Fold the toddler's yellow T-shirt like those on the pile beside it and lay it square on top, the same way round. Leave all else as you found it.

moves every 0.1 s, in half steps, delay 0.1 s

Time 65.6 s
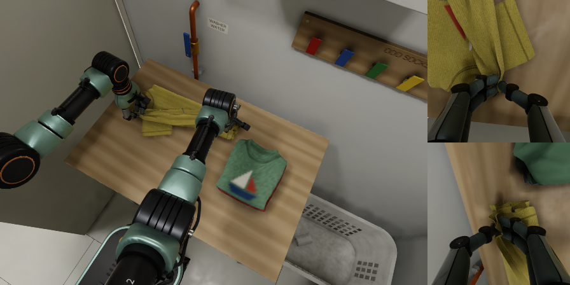C567 R519692353522592533446539425008t500487645i512512646m488513646e479620261 L438696362505600501456503410008t500513645i512488646m488488646e392631294

Rt500496501i500503501m500503501 Lt500504501i500497501m500497501
Ri500501500 Lt500501500m500499500
Rt500498500i500502500m500502500 Lt500502500i500498500m500498500
L498498496
Ri500502500
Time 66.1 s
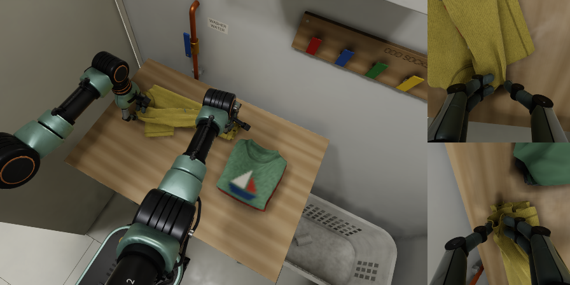C567 R519692353522592532446539425018t500482646i512516647m488517647e479620261 L438696362505600501456503410018t500518645i512484647m488484647e392631294

hold
Rt500498500i500503500m500503500 Lt500503500i500497500m500497500
hold
L497498497t500502500
hold
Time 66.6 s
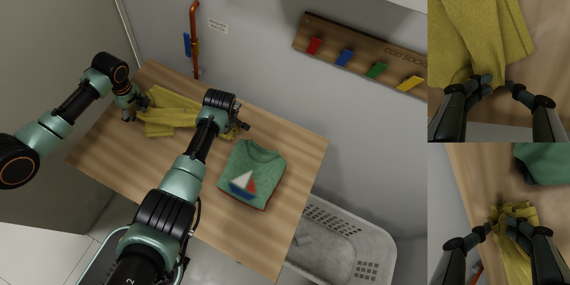C567 R519692353521592532446539425023t500479646i512520647m488520647e479620261 L438696362505600501456503410024t500521645i512480646m488480647e392631294

Rt500497500i500503500m500503500 Lt500503500i500497500m500497500
L498498496
Lt500502500
hold
